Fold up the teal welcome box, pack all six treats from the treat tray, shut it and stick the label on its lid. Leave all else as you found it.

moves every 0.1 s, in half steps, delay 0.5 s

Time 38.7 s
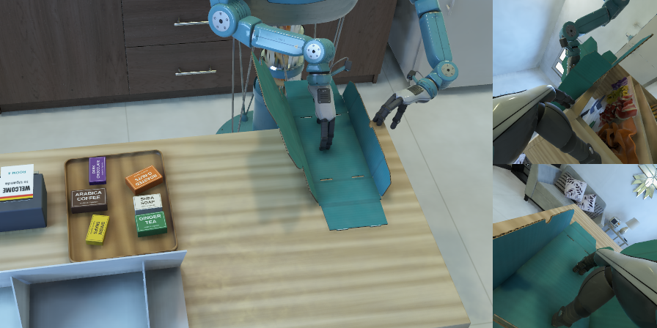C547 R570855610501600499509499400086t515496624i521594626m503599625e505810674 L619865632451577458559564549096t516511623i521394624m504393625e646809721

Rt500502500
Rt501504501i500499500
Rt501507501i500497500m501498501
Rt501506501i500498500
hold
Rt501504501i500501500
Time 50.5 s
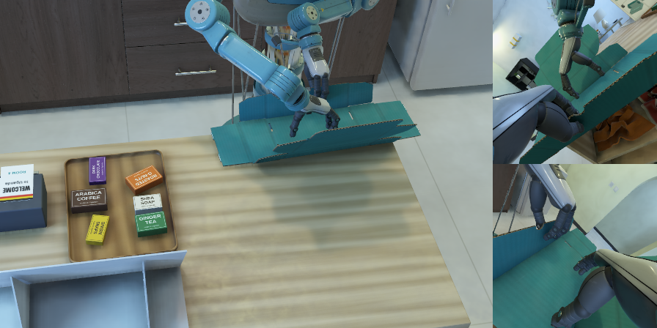C547 R562849606500600500596500529088t515495624i521598625m504599625e491789645 L567847637511596474464528589000t513461623i520450624m505448626e605817724

L515502500
R503500501
L502502499502502499500
hold
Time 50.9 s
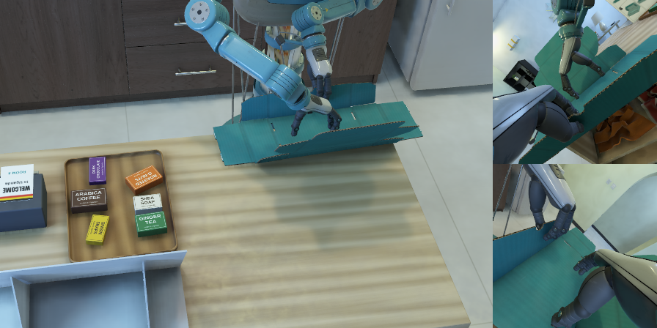C547 R564849606500600500597500523088t515495624i521598625m504599625e491790646 L571847637509596473469529591000t513461623i520450624m505448625e609817725

L502500499500500500500t508464479
R497500499500502500500 L500500500500500500500
R496502500500504500500 L498500501500502500500
R496502500500506500500 L497500499500506500500
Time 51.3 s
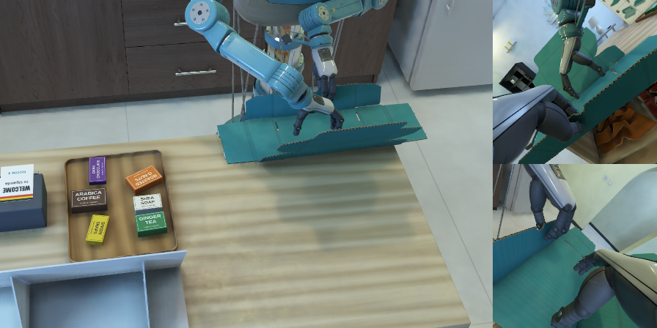C547 R564849606500600500598500522088t515495624i521598625m504599625e491790646 L572847637509596473472528592000t514461623i520450624m505448625e612817726

R495500502500506500500 L497500499500506500500
L497500499501504502500
R496500502500502500500
hold
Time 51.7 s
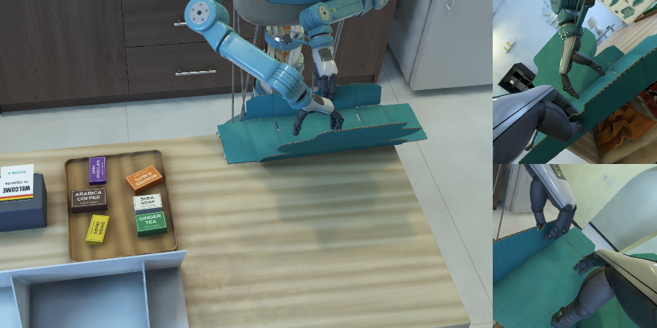C547 R564849606500600500598500520088t515495624i521598625m504599625e490790646 L572847637509596473472528592000t514461623i520450624m505448625e612817726

hold
hold
R496510500500504500500 Lt503480492i500510496m500510495
R489522500500506500500 Lt499500500i500501500m500501500
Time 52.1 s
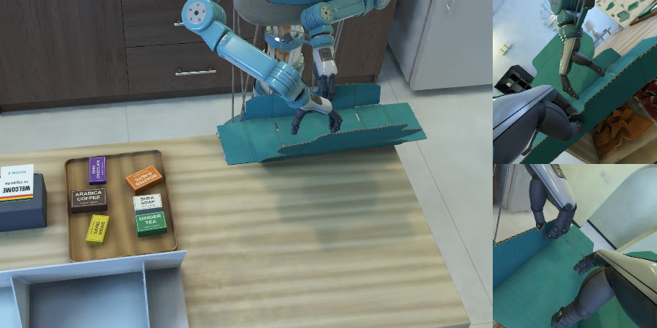C547 R563849607500600500598500517088t515495624i521598625m504599625e488791647 L572847637507596473475528593000t514461623i520450624m505449625e614817725

R491530500500506500500 Lt500501500i500499500m500499500
R497532497 L504496500502502499500t500501500i500498500m500498500
R499530498 L527472501512514501500t501501499m501498499e536498488
R498526501 L550446504524528505500t500502499i500497499m501497499e568494475
R496526502 L559436505528542505500t501507500i500491501m500489500e584486463
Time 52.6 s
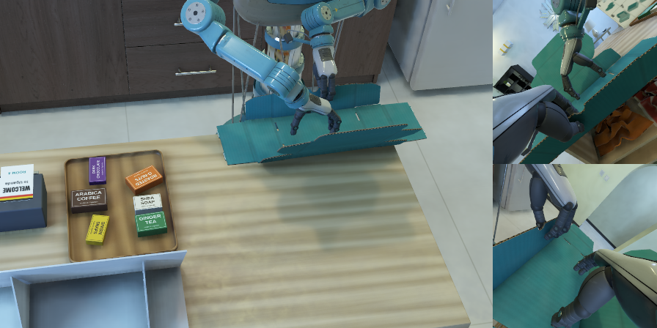C547 R561852607500600500599500514088t515495624i521598625m504599625e488792648 L572847637507596473475528593000t514463624i520449624m504448626e614817725

Rm499501501 L559440500525548502500t501514500i500484501m500484500e593478457
Rt500502501m498502501 L568452490519548505500t501521500i501481501m499483500e599470461
Rm498503501 L577466481515544509500t500518500i501481500m500483500e603460470
L585476474510538513500t500509500
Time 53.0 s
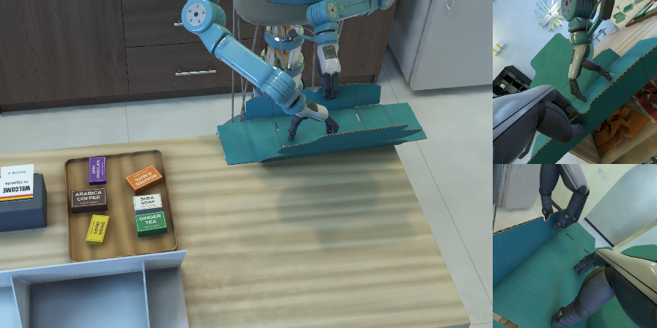C547 R562855606501600500599499514089t515494624i521598625m505597625e489793649 L577842638504598480484520597004t514465623i520447624m505446625e621817723

Rt500503501m498504502 L588486466506530515500i500494500
L587496460506524515500
Rm498505502 L585504456505520517500
Rt500503500m497505502 L585518450506516519500
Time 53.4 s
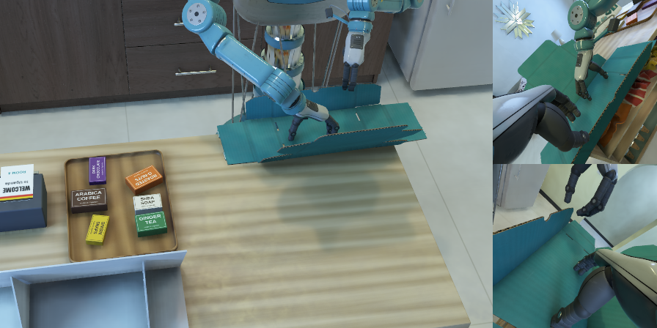C547 R562855607501600499599499514089t515493624i521598625m505596624e489793649 L590832637496600495517506598044t515485624i521426625m504426625e641811716

L582530444507512521500
Rt500503500m497506501 L575536441509510520500
L568540442508508518500
L570546445508506518500
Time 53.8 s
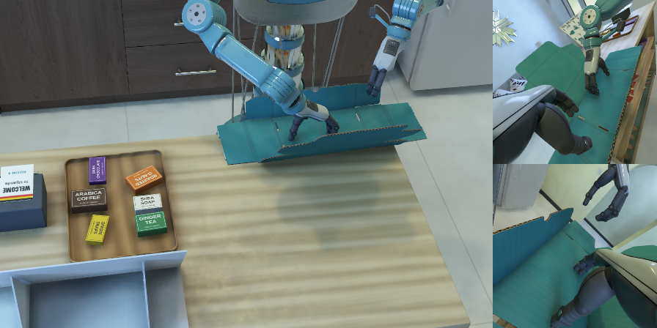C547 R562855606502600499599498514088t515494625i521598625m505597625e489793649 L608830630485599501535504594052t515487624i521420625m505420625e658800714

Rm497506501 L568544451507506516500
Rt500504500m497506501 L543530468504504509500
Rt500504501 L516512486
Rt500504501m497507501
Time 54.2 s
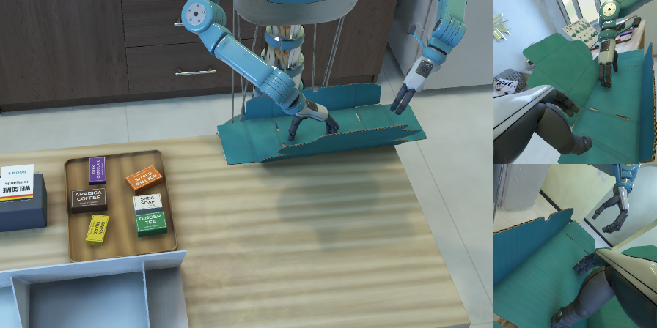C547 R562855607502600499599498514088t515494624i521598625m505597625e489793649 L625838617470595509542504591052t515487624i521420625m505420625e660796706

hold
Rm497507501
hold
hold
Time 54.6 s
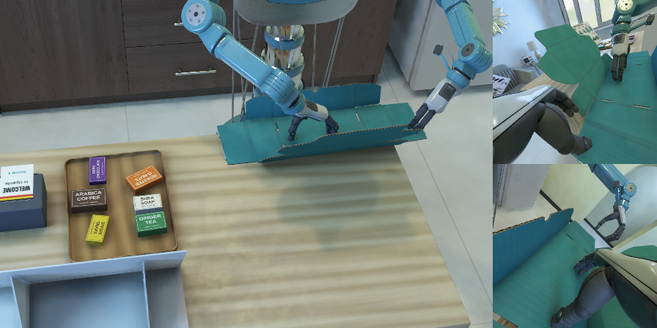C547 R562855607502600499599498514088t515495624i521598625m504598625e488793649 L632842612465593512544505590052t515487624i521420625m505420625e658795697

Rm496507501 L503504497
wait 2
Rm497508501
Rt501504501
hold
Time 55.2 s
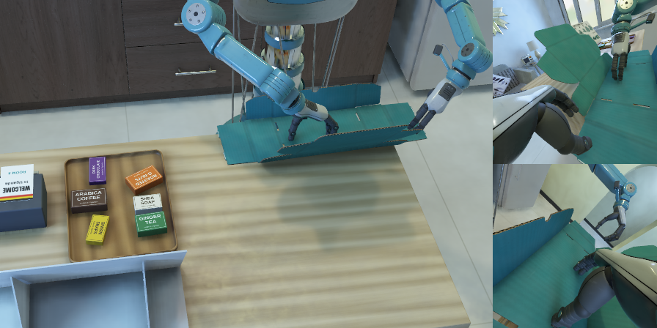C547 R562855607502600499599498514088t515495624i521598625m504598625e489793649 L632843612465593512544505590052t515487624i521420625m505420625e658795697

Rm497507500 L502514484503492501500
L501534462504476505500
L497548449504466505500
Rm498506500 L491548445503464503500
Rm498505500 L475540454503472503500
L451528473501484502500
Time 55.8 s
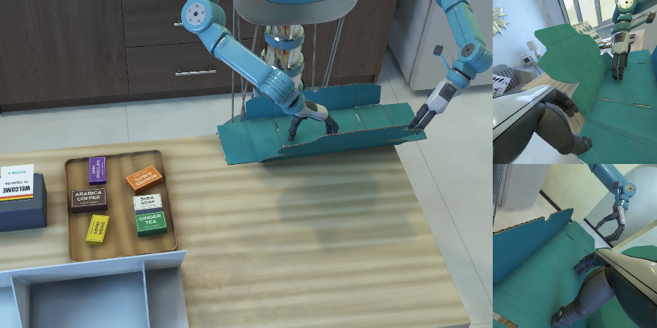C547 R562855606502600499599498514089t515495624i521598625m504599626e488793649 L633843612465593512543505590052t515487624i521420625m505420625e657795697

Rm499504501 L450510500498502501500
L474492531499518503500
Rt500503501 L499482546497528503500
Rm499503501 L502482549497532503500
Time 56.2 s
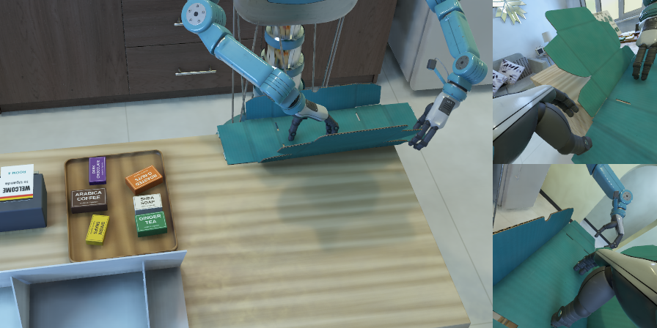C547 R562855606501600499599499514089t515495624i521598625m503600625e489793649 L630852601459591506520502598052t515487624i521420625m505420625e650797691

L494486542494534501500
Rt499504500 L487490530490534498500
Rm499503501 L484494524488536497500
L484494524488536497500
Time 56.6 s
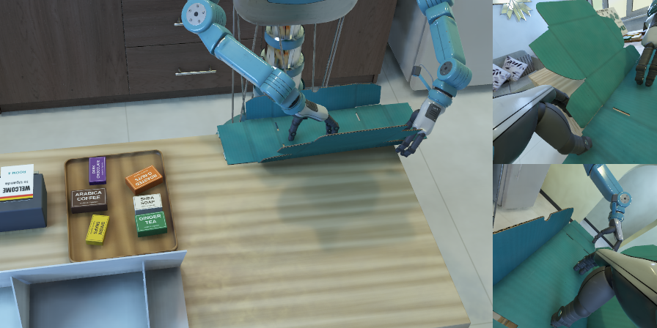C547 R562855606501600499599499514089t516495625i521598625m504600625e489793649 L623852606459591509529504596052t515487624i521420625m505420625e650799695

L485496520486534493500t500500501i501501501
Rm499502501 L482498510481530491500
L478500501477528488500
L477500497477526488500
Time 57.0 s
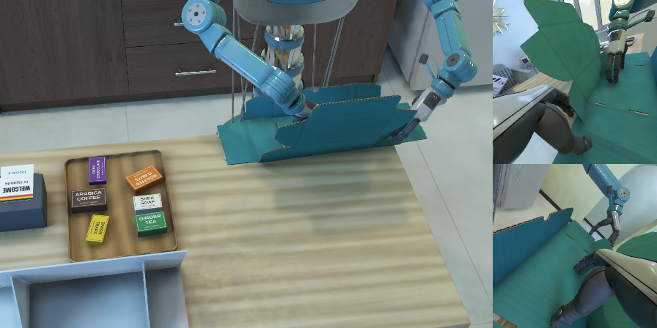C547 R562855606502600499599499514089t516495624i521598625m504600625e489793649 L622849613462592512549509587053t515487624i521419625m505420625e653799697

Rt499505501 L477500497475526489500
Rm499501501 L479502498475526489500
L477502497475524487500i500500499
L472502495476522484500
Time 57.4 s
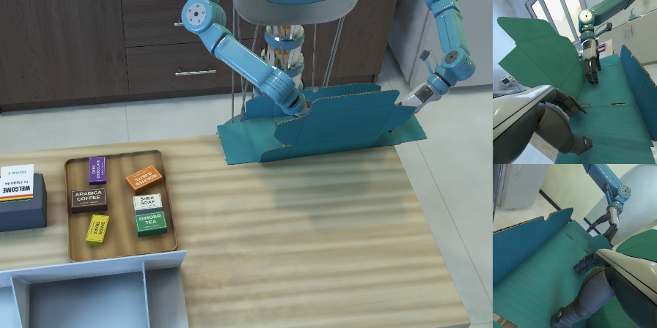C547 R562855606502600499599498513090t515494624i521598625m504600625e489793649 L618848617471596507570516569052t515487625i521420626m505420625e653799698

L466504493474518481500
Rt498506501 L463504490472512477500i500499500
L460504485475506478500m499500500
Rm499500501 L457508477482502479500m499499500
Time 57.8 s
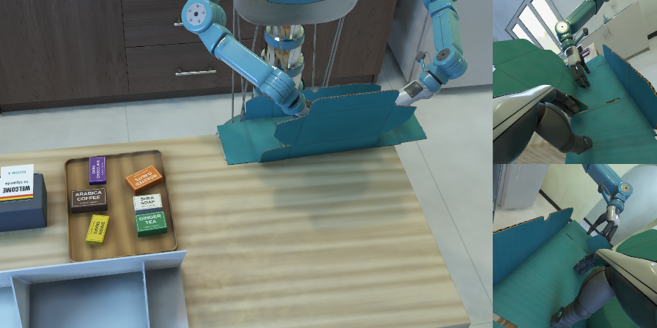C547 R562855606502600499599498513090t516494624i521598625m504600625e489793649 L614848616479598496582520554052t515487625i521420626m504420625e652800699

L457512466489500481500
Rm500500502 L460516454495498485500
L472514460500498489500
L486508478
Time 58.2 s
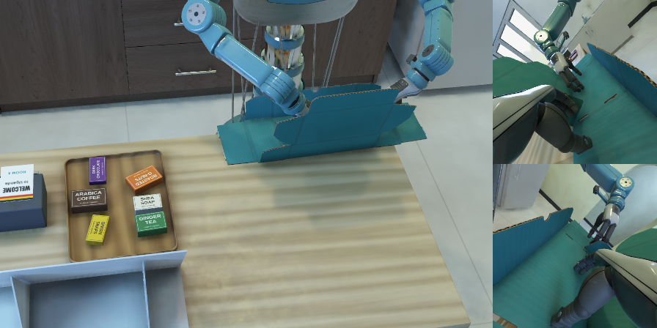C547 R562855606502600499599498513090t515494624i521598625m504600625e489793649 L607848614492597478590516540052t515487625i521420625m504420625e650802700

Rt498507501
Rm499499501 Lm501498501
L511498510500500504500
L530490533500502509500
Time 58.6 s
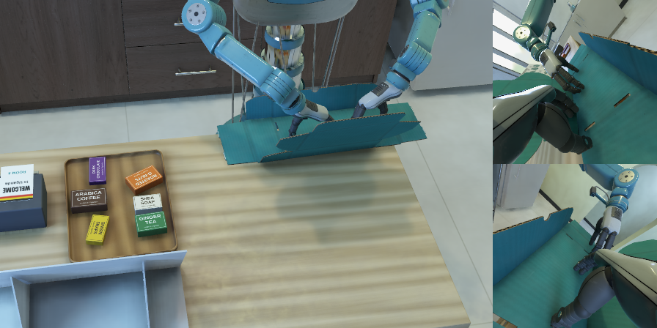C547 R562855606502600499599498513090t515494624i521598625m504600625e489793649 L599851607504596472591508540052t515487625i521420625m504420625e643803693

L545488543505502515500
Rt498507502m499498502 L553490536513500520500
L551494521522496525500m500501500
L549496513529494527500
